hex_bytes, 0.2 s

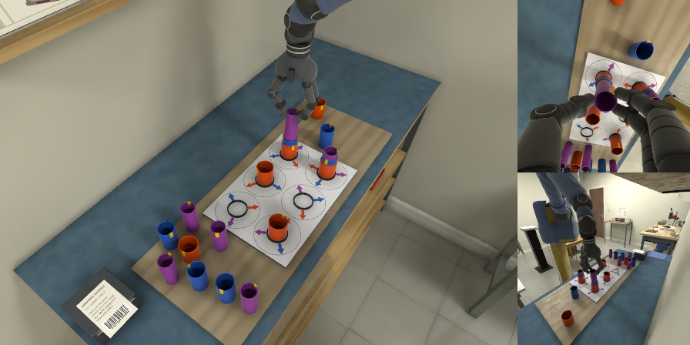R 94 699 834, -2 100 -10, 92 -2 -39, 29, tips 0 -26 176, 15 27 178, -15 25 177. Camera 887, 0 76 65, 100 0 0

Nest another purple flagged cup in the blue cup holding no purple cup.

7C57FE8847FC8BE807E77800800800800800800800800800
